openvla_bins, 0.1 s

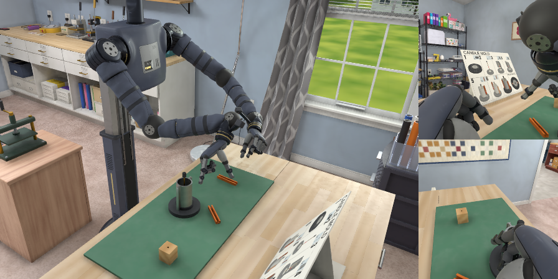R 24 134 1198, 17 98 -10, -92 12 -38, 72, tips 15 -12 123, 15 105 124, 6 44 74, -10 41 65, -22 40 59. L 145 60 1367, -48 82 -31, -48 5 87, 14, tips 15 -26 124, 15 -67 126, 6 -44 74, -10 -40 66, -21 -39 60. Base. Camera 814, 3 -88 -47

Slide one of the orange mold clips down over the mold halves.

129 133 130 130 131 133 191 128 128 128 128 128 128 128 128 128 128 128 128 128 128 128 128 128 128 128 128 128 38 128 128 128 128 128 128 128 128 128 128 128 128 128 128 128 128 128 128
